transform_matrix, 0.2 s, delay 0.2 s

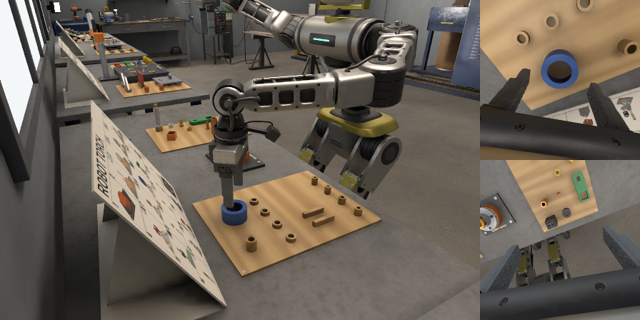R 368 -292 1141, 0 0 -100, -17 -99 0, 110. L 554 274 860, -1 -1 -100, 64 77 -1, 78. Base. Camera 814 836 1236, -40 -81 -44, -89 45 -2
right matrix: 0.986 -0.169 0.000 0.368 -0.169 -0.986 -0.004 -0.292 0.001 0.003 -1.000 1.141; gripper: 0.110
left matrix: -0.767 0.642 -0.008 0.554 0.642 0.767 -0.007 0.274 0.002 -0.011 -1.000 0.860; gripper: 0.078
base: 0.000 0.000 0.000

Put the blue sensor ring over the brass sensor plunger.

right matrix: 0.986 -0.170 0.000 0.367 -0.170 -0.986 -0.004 -0.292 0.001 0.004 -1.000 1.141
left matrix: -0.764 0.645 -0.003 0.554 0.645 0.764 -0.005 0.274 -0.001 -0.006 -1.000 0.844
